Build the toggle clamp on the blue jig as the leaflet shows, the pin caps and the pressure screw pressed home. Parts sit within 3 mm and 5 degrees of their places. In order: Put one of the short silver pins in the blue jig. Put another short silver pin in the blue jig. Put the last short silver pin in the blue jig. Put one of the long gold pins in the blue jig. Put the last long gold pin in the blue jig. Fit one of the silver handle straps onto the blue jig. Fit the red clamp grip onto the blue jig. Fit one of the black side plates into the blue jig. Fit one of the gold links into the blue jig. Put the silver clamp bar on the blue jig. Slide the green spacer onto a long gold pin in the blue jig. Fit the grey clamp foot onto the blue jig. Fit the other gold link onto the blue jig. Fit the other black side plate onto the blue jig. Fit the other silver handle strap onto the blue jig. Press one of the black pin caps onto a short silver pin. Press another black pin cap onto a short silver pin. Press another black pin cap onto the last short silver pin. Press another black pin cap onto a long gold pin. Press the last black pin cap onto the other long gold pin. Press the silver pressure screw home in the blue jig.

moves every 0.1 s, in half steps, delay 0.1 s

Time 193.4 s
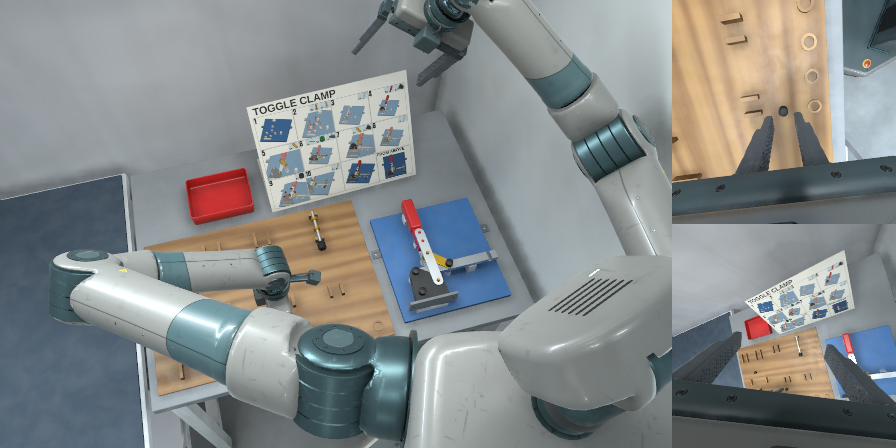C559 R521686447460587529588545486128e607673386 L464808370500600500525500403032e402692337

L502500498
L502506498
L502516498
L502532498
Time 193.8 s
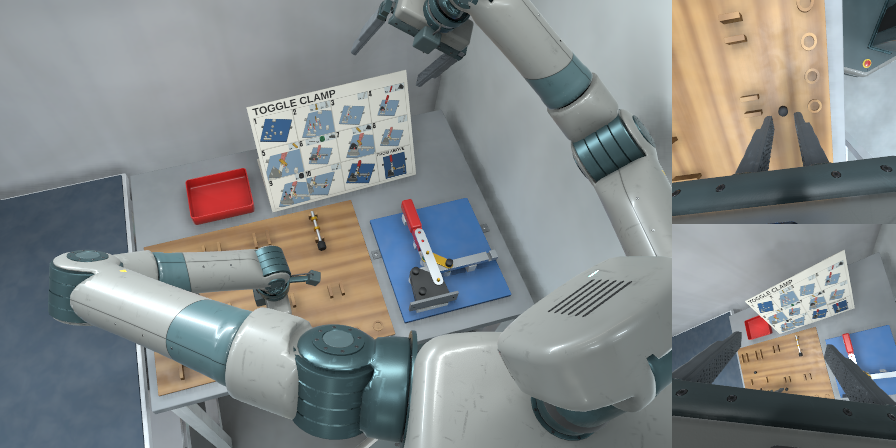C559 R521686447460587529588545486128e606673386 L464809370500600500525500403032e402693337

L502546500
L502552500
L502548500
L502540498
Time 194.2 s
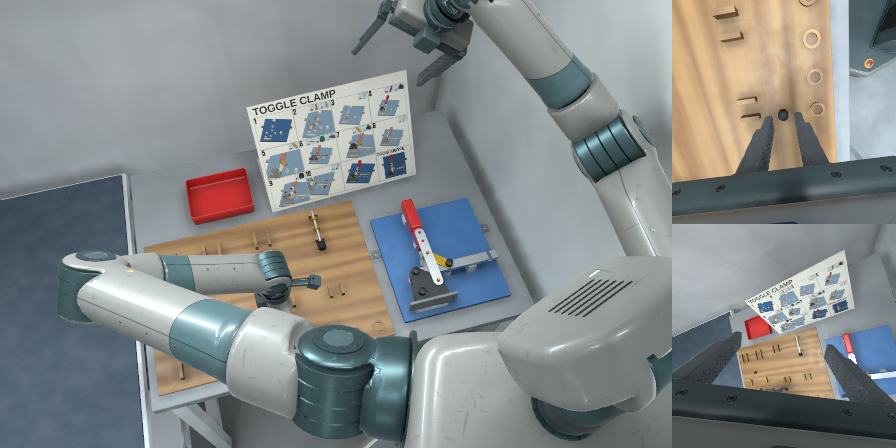C559 R521686447460587529588545486128e607673386 L464815370500600500525500403032e404696339

L502530498
L502518498
hold
hold
